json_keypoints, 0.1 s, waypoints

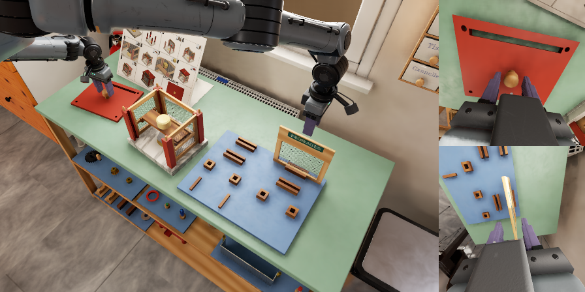R 505 -590 264, 0 0 -100, 100 -2 0, 41. L 419 259 50, 0 0 -100, 13 -99 0, 47. Base. Camera -177 -714 978, 52 34 -79, 55 -84 0
{"right": {"points": [505.0, -589.5, 383.8, 474.5, -589.5, 263.7, 535.8, -590.5, 263.8]}, "left": {"points": [418.9, 259.0, 169.7, 423.5, 225.6, 49.7, 414.7, 292.1, 49.6]}, "base": [0.0, 0.0, 0.000]}

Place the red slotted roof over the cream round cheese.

{"right": {"points": [505.4, -589.5, 383.2, 474.5, -588.6, 263.2, 535.7, -590.3, 263.1]}, "left": {"points": [417.7, 257.8, 158.6, 422.3, 225.0, 38.5, 413.6, 291.5, 38.7]}, "base": [0.1, -0.5, 0.001]}
